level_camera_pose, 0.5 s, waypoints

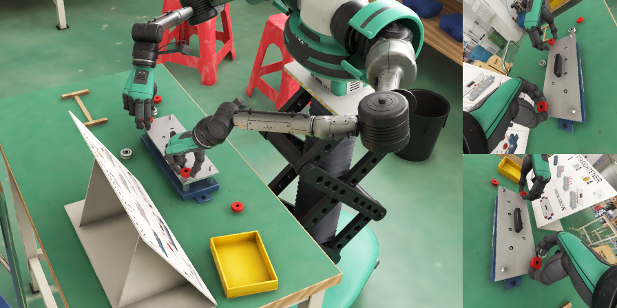R -174 971 1354, 0 100 0, -12 0 -99, 38, tips 19 19 125, 24 73 126, 6 73 125, -10 40 66, -22 39 60. L -59 970 1154, 1 100 0, 87 -1 -49, 18, tips 15 -29 124, 24 -61 125, 6 -63 125, -10 -42 56, -22 -42 51. Base. Camera 1053, 3 62 78, 100 -5 0
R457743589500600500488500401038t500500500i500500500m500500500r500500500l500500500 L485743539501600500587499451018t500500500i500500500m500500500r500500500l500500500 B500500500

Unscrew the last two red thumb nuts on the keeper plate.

R457743590500600500489500401037t496501500m500501500l501500500 L485742538501600500595499532003t502482494i498509497m500509496r500500499l500500501
